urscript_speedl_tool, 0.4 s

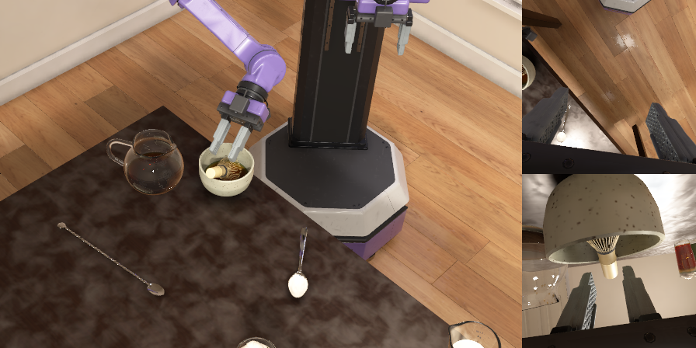R -18 1291 1282, -39 48 -78, 89 -1 -45, 34. L 277 1070 1374, 0 100 0, 100 0 0, 94. Camera 1398, 3 73 69, 100 -5 0

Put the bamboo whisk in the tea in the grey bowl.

speedl(in_tool([-0.095, -0.076, -0.080, 0.00, 0.00, 0.00]), a=5) # right
rq_move(163) # right
speedl(in_tool([0.000, 0.000, 0.000, 0.00, 0.00, 0.00]), a=5) # left
rq_move(0) # left
